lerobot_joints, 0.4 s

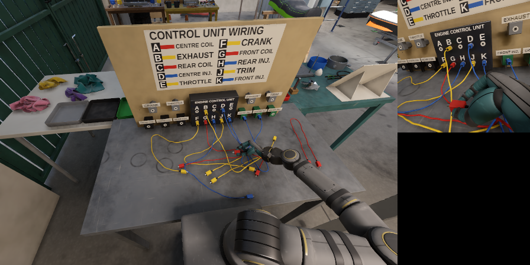R joints 113 83 74 123 -27 31 -11, 406 -91 88, 9 81 -58, 99 -11 0, 2, tips 12 29 104, 13 50 105, 6 38 53. Torso joints 588. Base. Head -8 49. Camera 16 147 707, 65 -9 -75, -14 -99 0
{"j1.pos": 113.4, "j2.pos": 83.1, "j3.pos": 73.6, "j4.pos": 122.8, "j5.pos": -27.3, "j6.pos": 31.2, "j7.pos": -11.3, "grip.pos": 3, "thumb_x.pos": 12.4, "thumb_y.pos": 29.3, "thumb_z.pos": 104.0, "index_x.pos": 13.1, "index_y.pos": 50.5, "index_z.pos": 105.0, "middle_x.pos": 5.6, "middle_y.pos": 38.2, "middle_z.pos": 52.8, "t1.pos": 587.7, "forward.pos": 0.0, "left.pos": 0.0, "turn_left.pos": 0.0, "pan.pos": -8.1, "tilt.pos": 49.0}

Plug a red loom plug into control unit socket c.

{"j1.pos": 105.4, "j2.pos": 69.1, "j3.pos": 74.2, "j4.pos": 128.0, "j5.pos": -21.8, "j6.pos": 4.4, "j7.pos": 5.0, "grip.pos": 0, "thumb_x.pos": 15.5, "thumb_y.pos": 53.6, "thumb_z.pos": 92.2, "index_x.pos": 18.0, "index_y.pos": 25.6, "index_z.pos": 93.1, "middle_x.pos": 5.6, "middle_y.pos": 38.2, "middle_z.pos": 52.7, "t1.pos": 587.8, "forward.pos": 0.0, "left.pos": -0.2, "turn_left.pos": 0.0, "pan.pos": -8.1, "tilt.pos": 49.0}
